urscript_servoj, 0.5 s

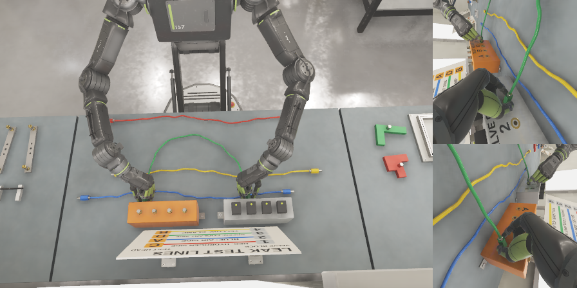R joints 54 29 -43 63 78 -53 -96, 679 -194 55, 66 -5 -75, -1 100 -8, 9, tips 16 31 124, 16 65 126, 6 45 63, -10 43 56, -22 42 51. L joints 62 31 -60 60 91 -46 -98, 683 175 55, 66 2 -75, 5 100 7, 10, tips 17 -30 124, 15 -63 126, 7 -45 63, -10 -43 56, -22 -42 51. Torso joints 450. Base. Camera 937 59 1140, -39 1 -92, 4 100 -1
servoj([0.9387, 0.5144, -0.7577, 1.0979, 1.3550, -0.9324, -1.6744]) # right
rq_move(231) # right
set_thumb([0.016, 0.031, 0.124]) # right
set_index([0.016, 0.065, 0.126]) # right
set_middle([0.006, 0.045, 0.063]) # right
set_ring([-0.010, 0.043, 0.056]) # right
set_little([-0.022, 0.042, 0.051]) # right
servoj([1.0741, 0.5482, -1.0502, 1.0505, 1.5911, -0.8094, -1.7093]) # left
rq_move(229) # left
set_thumb([0.017, -0.030, 0.124]) # left
set_index([0.015, -0.063, 0.126]) # left
set_middle([0.007, -0.045, 0.063]) # left
set_ring([-0.010, -0.043, 0.056]) # left
set_little([-0.022, -0.042, 0.051]) # left
set_torso([0.450])
set_base([0.000, 0.000, 0.0000])

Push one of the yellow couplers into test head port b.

servoj([0.9346, 0.5770, -0.7692, 1.2425, 1.3037, -0.9461, -1.5238]) # right
rq_move(210) # right
set_thumb([0.015, 0.025, 0.124]) # right
set_index([0.015, 0.070, 0.126]) # right
set_middle([0.006, 0.044, 0.071]) # right
set_ring([-0.010, 0.041, 0.063]) # right
set_little([-0.022, 0.040, 0.058]) # right
servoj([1.0884, 0.6221, -1.0659, 1.1969, 1.5254, -0.8104, -1.5497]) # left
rq_move(210) # left
set_thumb([0.016, -0.024, 0.124]) # left
set_index([0.015, -0.070, 0.126]) # left
set_middle([0.007, -0.043, 0.069]) # left
set_ring([-0.010, -0.040, 0.063]) # left
set_little([-0.022, -0.040, 0.058]) # left
